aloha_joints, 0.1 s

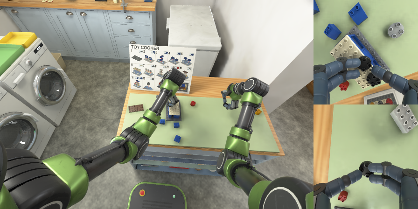R joints 19 21 95 25 -84 144, 616 -358 95, -1 1 -100, -93 -37 0, 11, tips 0 -15 130, 12 13 131, -12 13 131. L joints -27 32 77 -27 -99 -111, 606 -25 82, -12 -18 -98, 65 73 -21, 19, tips 0 19 129, 12 -17 131, -12 -17 131. Torso joints 679. Base. Camera 106 5 793, 56 5 -83, 9 -100 0
[-0.472, 0.551, 1.351, -0.466, -1.721, -1.930, 0.15, 0.000, 0.019, 0.129, 0.012, -0.017, 0.131, -0.012, -0.017, 0.131, 0.336, 0.372, 1.651, 0.439, -1.474, 2.511, 0.08, 0.000, -0.015, 0.130, 0.012, 0.013, 0.131, -0.012, 0.013, 0.131, 0.679, 0.000, 0.000, 0.000]

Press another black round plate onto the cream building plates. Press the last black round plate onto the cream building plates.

[-0.477, 0.555, 1.324, -0.471, -1.710, -1.925, 0.15, 0.000, 0.019, 0.129, 0.012, -0.018, 0.131, -0.012, -0.018, 0.131, 0.336, 0.372, 1.652, 0.439, -1.474, 2.511, 0.00, 0.000, -0.012, 0.128, 0.012, 0.009, 0.129, -0.012, 0.009, 0.129, 0.679, 0.000, 0.000, 0.000]
